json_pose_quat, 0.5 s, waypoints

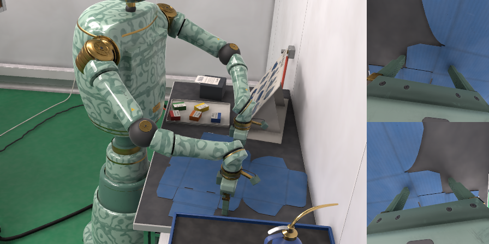R 546 -223 867, -3 8 -100, 18 -98 -9, 100. L 482 66 866, 2 -5 -100, 19 -98 6, 110. Base. Camera 919 -1425 1912, -36 78 -51, 90 43 3
{"right": {"position": [0.546, -0.223, 0.867], "rotation": [0.044, -0.995, -0.093, 0.011], "gripper": 0.100}, "left": {"position": [0.482, 0.066, 0.866], "rotation": [0.027, 0.995, 0.098, 0.005], "gripper": 0.110}, "base": [0.000, 0.000, 0.000]}

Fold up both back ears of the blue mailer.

{"right": {"position": [0.549, -0.240, 0.865], "rotation": [0.053, -0.994, -0.095, 0.012]}, "left": {"position": [0.486, 0.040, 0.863], "rotation": [0.040, 0.994, 0.099, 0.006]}}
